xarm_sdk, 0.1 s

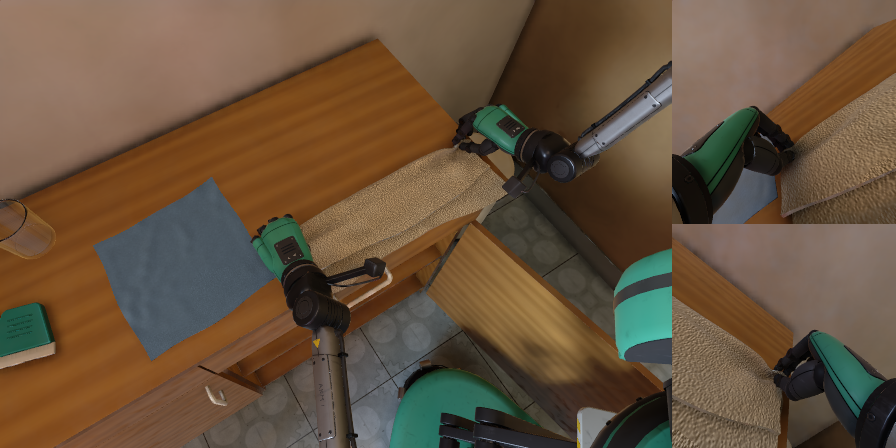R 257 -600 829, 39 -27 -88, 69 -54 47, 0, tips 16 35 123, 22 51 126, 5 49 125, -13 49 122, -28 51 110. L 539 -317 827, 32 -35 -88, -58 66 -47, 0, tips 16 -35 124, 22 -50 126, 6 -50 126, -13 -49 122, -28 -51 109. Camera 372 -41 1518, 11 -42 -90, -97 -24 -1
right.set_servo_cartesian([257.0, -599.7, 829.2, 151.7, -1.2, 52.5])
right.set_gripper_position(0)
right.move_thumb(15.6, 35.3, 123.4)
right.move_index(21.7, 50.7, 125.8)
right.move_middle(5.0, 49.2, 125.2)
right.move_ring(-13.0, 49.3, 121.9)
right.move_little(-28.3, 50.9, 109.6)
left.set_servo_cartesian([538.6, -317.3, 826.7, -152.1, 0.5, -138.4])
left.set_gripper_position(2)
left.move_thumb(15.7, -35.1, 124.1)
left.move_index(22.0, -50.3, 125.6)
left.move_middle(5.7, -50.3, 126.2)
left.move_ring(-12.7, -49.3, 122.1)
left.move_little(-27.6, -50.9, 109.4)

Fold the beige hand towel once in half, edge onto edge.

right.set_servo_cartesian([254.0, -596.9, 828.2, 152.2, -0.9, 52.5])
right.set_gripper_position(111)
right.move_thumb(15.0, 29.3, 124.4)
right.move_index(21.1, 64.3, 125.7)
right.move_middle(4.4, 62.3, 125.3)
right.move_ring(-12.9, 64.8, 122.3)
right.move_little(-28.8, 67.4, 110.1)
left.set_servo_cartesian([535.3, -312.9, 825.7, -152.1, 0.4, -138.4])
left.set_gripper_position(87)
left.move_thumb(14.6, -30.6, 124.6)
left.move_index(21.0, -60.3, 125.6)
left.move_middle(4.2, -62.3, 126.3)
left.move_ring(-12.6, -62.7, 121.9)
left.move_little(-28.0, -63.3, 109.3)
